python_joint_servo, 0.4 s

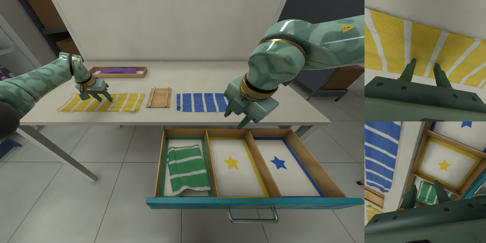R joints 149 38 -121 121 -101 81 -73, 508 -164 920, 24 0 -97, -80 -57 -20, 44. L joints 105 34 -87 39 -117 82 -19, 762 401 816, 33 0 -94, 1 100 0, 46. Torso joints 160. Base. Head 0 46. Camera 233 0 1191, 70 0 -72, 0 -100 0
right.servo_j([2.597, 0.669, -2.109, 2.107, -1.767, 1.418, -1.282])
right.gripper.move(0.044)
left.servo_j([1.825, 0.598, -1.519, 0.673, -2.048, 1.428, -0.339])
left.gripper.move(0.046)
torso.move(0.160)
base.move(0.000, 0.000, 0.000)
head.move(-0.001, 0.797)

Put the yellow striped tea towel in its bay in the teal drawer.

right.servo_j([2.596, 0.666, -2.109, 2.103, -1.766, 1.419, -1.284])
left.servo_j([1.819, 0.584, -1.520, 0.646, -2.045, 1.426, -0.346])
left.gripper.move(0.035)
